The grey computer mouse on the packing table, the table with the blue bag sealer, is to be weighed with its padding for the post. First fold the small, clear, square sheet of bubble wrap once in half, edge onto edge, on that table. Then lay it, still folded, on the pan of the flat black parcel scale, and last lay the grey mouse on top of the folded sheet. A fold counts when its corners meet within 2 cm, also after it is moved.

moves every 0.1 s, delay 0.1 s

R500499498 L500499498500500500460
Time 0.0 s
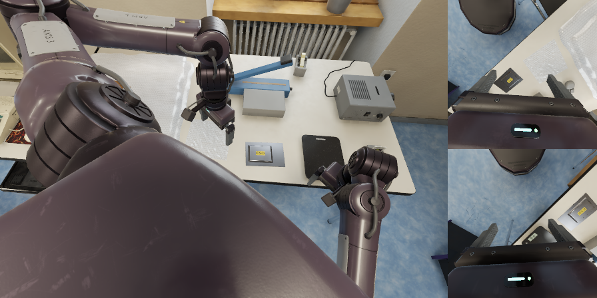C561 R578654298500600500435500576110e553621214 L496640347500600500435500576110e426552340

R502499492500501500500 L498502502500502500460
R504499481500503500500 L496505508500506500460
R507500468500506500500 L492509513500511500500
R510500459500508500500 L489513518501515500500
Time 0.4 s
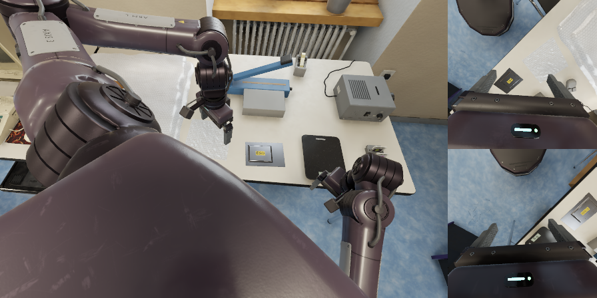C561 R580654291500600500439500579110e552622207 L495643350500600499442500582099e426551339

R510500458500508500500e489505471 L488515521501516500460
R509499462500506500500e487503476 L489516522500517500460
R508500470500505500500 L489516522500517500460
R506500479500504500500 L489516523501517500460
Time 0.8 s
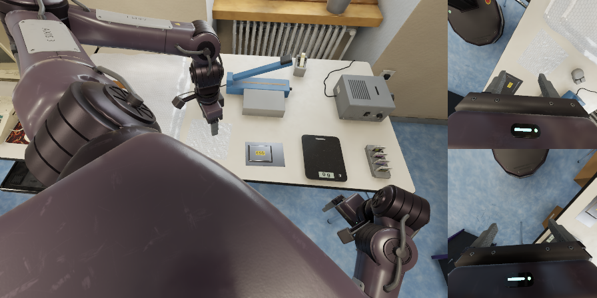C561 R584654275500600500447500585110e548624196 L490650361500600499465500594070e426551340

R503500487 L488515523501517500460
R501500494499501500500 L488515522500516500463
L489516521500516500500
R500499499 L489516521501517500500
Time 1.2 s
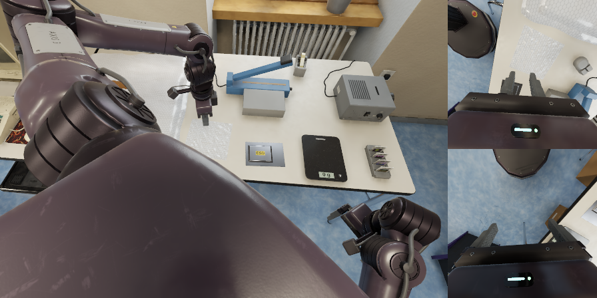C561 R585654272500600500449500586110e547624193 L484658371500600499490501599030e427554340

L490513520501516499500
L491511517500514500500
L492509513500510500500
L494506509501507500500
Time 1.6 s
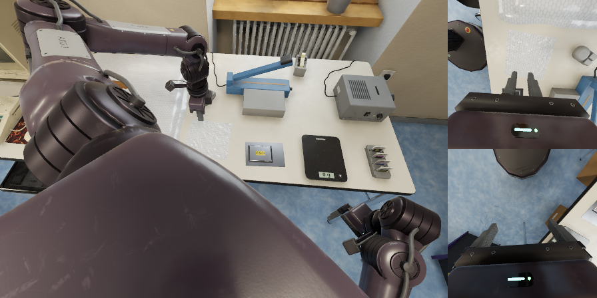C561 R585654272500600499449501586110e548624193 L480663379500600499510501600022e428557341

L497503504501505500500
hold
L500499499
hold
hold
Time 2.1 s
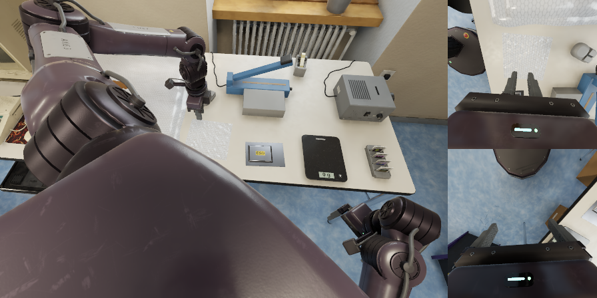C561 R585654272500600499449501586110e547624193 L479664381500600500515500599022e429558341

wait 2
R500499497 L499498497
hold
L500498498
hold
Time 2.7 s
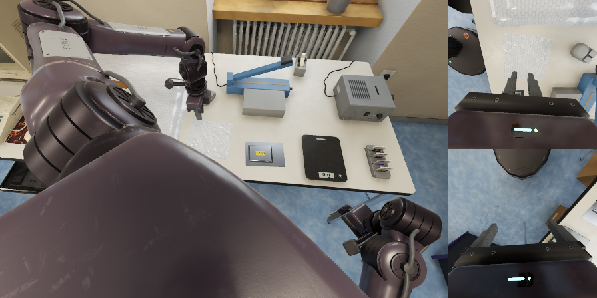C561 R585654271500600499449500586110e547624193 L479664381500600500515500599022e429558341

hold
R499500499 L500500499
R499504499e500504501 L500504498e501506501
R500511498e500511501 L499510498e501512501
R500517498e500518501 L500516499e501519501
